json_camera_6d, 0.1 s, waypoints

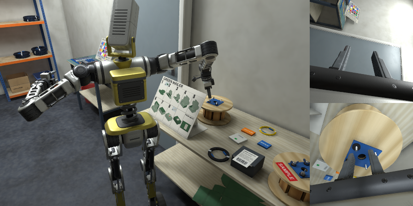R 379 -53 1511, 26 87 41, 12 -45 88, 32. L -673 -180 1465, 7 -45 89, -2 -89 -45, 50. Base. Camera 1620, -2 -89 -46
{"right": {"position": [0.379, -0.053, 1.511], "rotation": [-0.957, 0.180, 0.228, 0.124, -0.455, 0.882], "gripper": 0.032}, "left": {"position": [-0.673, -0.180, 1.465], "rotation": [-0.997, -0.011, 0.072, -0.023, -0.891, -0.454], "gripper": 0.050}, "base": [0.000, 0.000, 0.000]}

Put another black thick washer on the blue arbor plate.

{"right": {"position": [0.370, -0.065, 1.537], "rotation": [-0.957, 0.186, 0.224, 0.117, -0.457, 0.882], "gripper": 0.032}, "left": {"position": [-0.673, -0.180, 1.465], "rotation": [-0.997, -0.011, 0.073, -0.023, -0.891, -0.454], "gripper": 0.050}, "base": [0.000, 0.000, 0.000]}
